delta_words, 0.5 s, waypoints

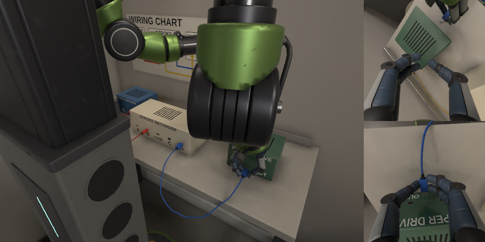R 189 508 517, -4 100 4, -84 -5 54, 10, tips 0 -15 144, 12 12 146, -12 12 146. L 190 375 666, 39 89 -22, -92 38 -11, 14, tips 0 16 145, 12 -15 146, -12 -15 147. Base. Camera 561, -1 52 86, 100 2 0

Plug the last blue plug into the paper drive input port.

R left 31 away 21 cw 1 close 10t500521491i500480490m500482492 L right 76 down 52 near 2 tipnear 3 ccw 3 tipleft 2 open 1t500500500i500500500m500500501
